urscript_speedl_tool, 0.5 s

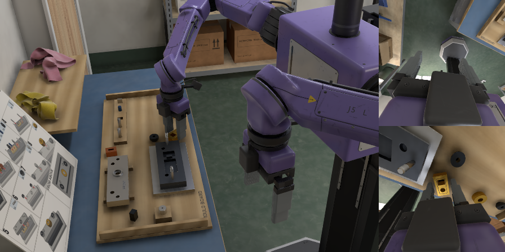R -83 800 1131, 0 100 0, -71 0 70, 44. L 107 568 593, 0 100 0, -35 0 94, 94. Base. Camera 837, -3 57 82, 100 5 0

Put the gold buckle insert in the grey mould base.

speedl(in_tool([0.000, 0.000, -0.002, 0.00, 0.00, 0.00]), a=5) # right
rq_move(196) # right
speedl(in_tool([0.000, 0.000, 0.000, 0.00, 0.00, 0.00]), a=5) # left
rq_move(0) # left
set_base([0.000, 0.000, 0.000])
